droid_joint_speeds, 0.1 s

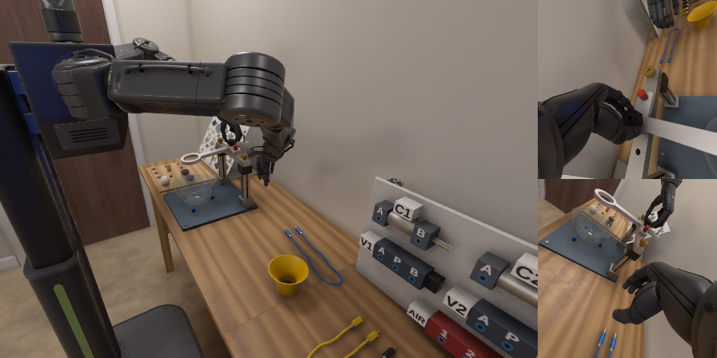R joints 98 53 -124 105 115 -30 -44, 475 -166 214, 0 0 -100, 27 96 0, 38, tips 12 14 105, 18 65 106, 4 64 106, -11 66 103, -23 67 92. L joints 106 48 -128 109 79 -27 19, 515 148 251, -1 2 -100, -69 73 2, 26, tips 13 -20 104, 20 -60 105, 4 -59 104, -9 -35 48, -18 -34 43. Torso joints 848. Base. Camera 59 -813 590, 50 75 -44, 83 -55 2

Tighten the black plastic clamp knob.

[0.01, 0.01, 0.00, 0.01, 0.01, -0.01, 0.00, 0.52, 0.000, 0.000, 0.000, 0.000, 0.000, 0.000, 0.000, 0.000, 0.000, 0.000, 0.000, 0.000, 0.000, 0.000, 0.000, -0.77, 0.01, 1.02, -0.63, 1.33, -0.98, -2.70, 0.86, 0.000, 0.000, 0.000, 0.000, 0.000, 0.000, 0.000, 0.000, 0.000, 0.000, 0.000, 0.000, 0.000, 0.000, 0.000, -0.005, 0.000, 0.000, 0.00]
